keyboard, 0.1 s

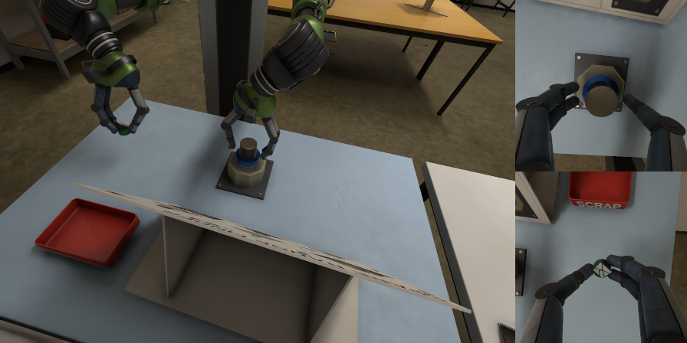R -271 374 444, -2 92 -39, -100 0 6, 17, tips 0 -18 145, 12 16 146, -12 16 146. L 14 398 426, -5 98 -19, -97 -1 23, 62, tips 0 40 145, 12 -39 147, -12 -39 146. Base. Camera 1316, 7 75 66, 100 -9 0

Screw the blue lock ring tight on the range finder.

R> x15 L> f4 i2 q3 l1
